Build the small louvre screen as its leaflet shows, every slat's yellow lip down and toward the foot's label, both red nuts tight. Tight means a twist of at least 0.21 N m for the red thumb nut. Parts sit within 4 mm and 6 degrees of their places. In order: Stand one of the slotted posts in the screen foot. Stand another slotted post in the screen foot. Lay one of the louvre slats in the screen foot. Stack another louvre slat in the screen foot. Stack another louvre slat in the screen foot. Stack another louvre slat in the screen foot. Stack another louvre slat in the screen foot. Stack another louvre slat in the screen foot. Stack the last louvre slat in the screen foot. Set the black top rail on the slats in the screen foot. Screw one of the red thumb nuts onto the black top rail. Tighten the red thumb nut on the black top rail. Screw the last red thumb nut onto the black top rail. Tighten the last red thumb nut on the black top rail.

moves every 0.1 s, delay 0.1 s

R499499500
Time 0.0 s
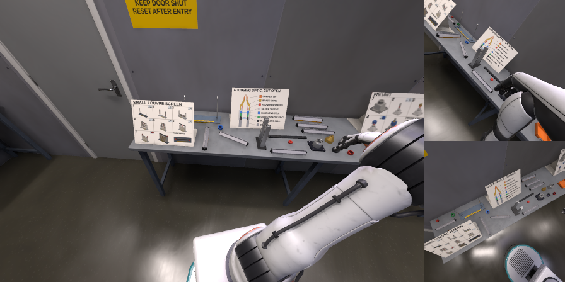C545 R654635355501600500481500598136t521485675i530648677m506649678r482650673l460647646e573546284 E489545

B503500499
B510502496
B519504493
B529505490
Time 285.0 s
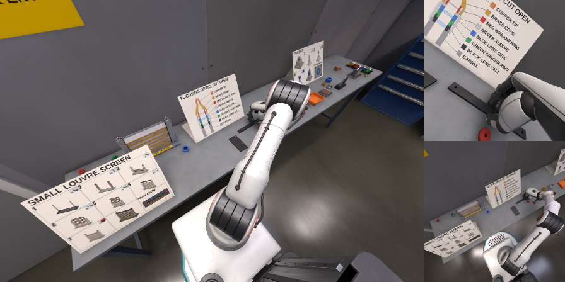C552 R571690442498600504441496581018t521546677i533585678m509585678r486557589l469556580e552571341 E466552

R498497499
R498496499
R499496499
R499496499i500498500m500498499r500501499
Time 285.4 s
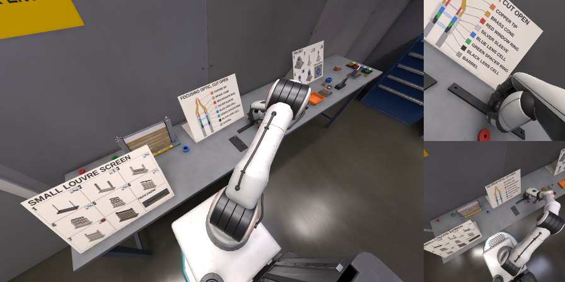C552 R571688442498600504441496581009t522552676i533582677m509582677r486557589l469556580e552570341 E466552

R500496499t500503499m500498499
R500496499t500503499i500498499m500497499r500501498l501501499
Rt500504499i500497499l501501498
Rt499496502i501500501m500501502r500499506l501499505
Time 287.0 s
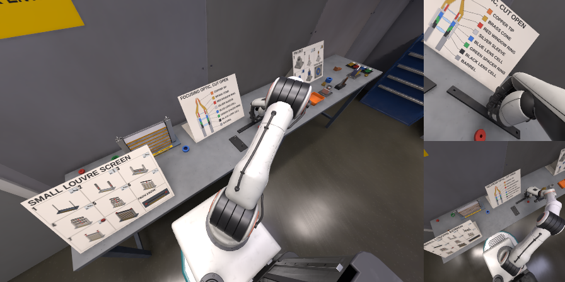C552 R572682442500600501441499581000t521560676i534574678m509573678r486558586l470557578e551568340 E466552

R500490499r500501497
R500494499r500501499l500500499
Rt500502500i499499500m500499499r500501501l500499501
hold
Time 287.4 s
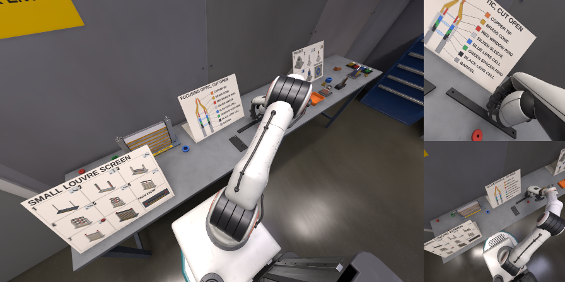C552 R572680442500600501441499581000t522559676i534575677m509573678r486558584l469558576e550567339 E466552

Rl501500501
Rl501500501
Ri500500501
Rt499490502i501514503m499495495r500500501
Rt499467505i500531505m498483473r500499502l500500501
Rt498451504i494554502m498483449r500498504l500499502
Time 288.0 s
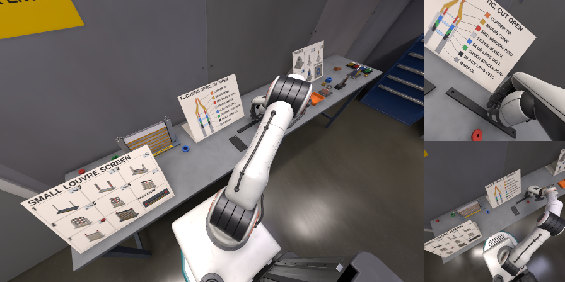C552 R572680442500600501441499581010t521546679i534591682m507564667r486559586l470557578e550567339 E466552

Rt502450500i491549498m501494445r500497505l500499505
Rt502464496i492534494m502506461r500498504l501499506
Rt501474494i493519494r500500503l501499503
Rm501503494l500500502
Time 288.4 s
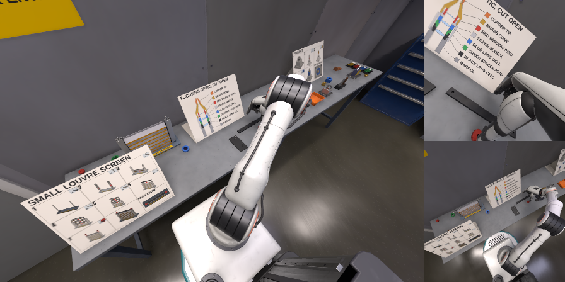C552 R572680442500600501441499581082t522496678i525638680m508560609r486556592l470556584e550567339 E466552

Rr499501502l500500501
Rt499505501i499501500
Rt500512501i500494500
Rt500516501i500489500
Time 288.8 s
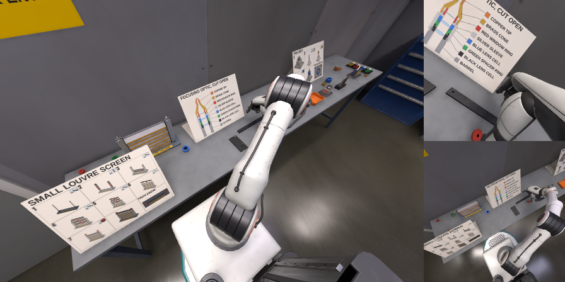C552 R572680442500600501441499581092t521489676i521643678m509562606r486557594l470555585e550567339 E466552

Rt500512500i500489500
Rt500512500i500489500
Rt500513500i500488500
Rt500513500i500489500
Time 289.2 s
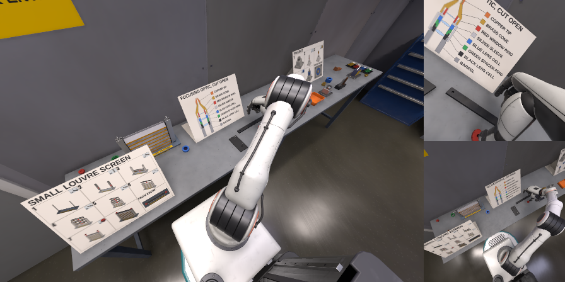C552 R572680442500600501441499581066t522507677i522627678m509562606r486557594l470555585e550567339 E466552

Rt500511500i500489500
Rt500509495i500488492
Rt500509489i500488487
Rt501508484i502489480
